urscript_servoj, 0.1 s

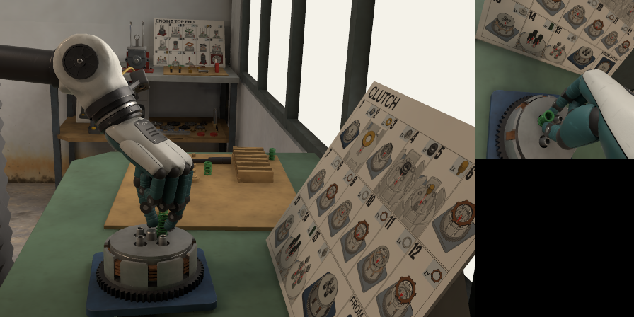R joints 10 54 68 37 -52 24, 424 -678 889, -3 -2 -100, 80 -59 -1, 2, tips 15 34 124, 16 57 126, 7 44 65, -10 43 58, -22 41 52. Torso joints 406. Base. Camera 315 -1363 1175, 28 92 -28, 96 -28 4
servoj([0.1693, 0.9414, 1.1879, 0.6497, -0.9161, 0.4211])
rq_move(249)
set_thumb([0.015, 0.034, 0.124])
set_index([0.016, 0.057, 0.126])
set_middle([0.007, 0.044, 0.065])
set_ring([-0.010, 0.043, 0.058])
set_little([-0.022, 0.041, 0.052])
set_torso([0.406])
set_base([0.000, 0.000, 0.0000])

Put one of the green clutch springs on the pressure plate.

servoj([0.1710, 0.9392, 1.1885, 0.6476, -0.9164, 0.4227])
rq_move(255)
set_thumb([0.016, 0.037, 0.123])
set_index([0.016, 0.054, 0.125])
set_middle([0.007, 0.044, 0.064])
set_ring([-0.010, 0.043, 0.057])
set_little([-0.021, 0.041, 0.052])
set_base([0.000, 0.000, -0.0002])
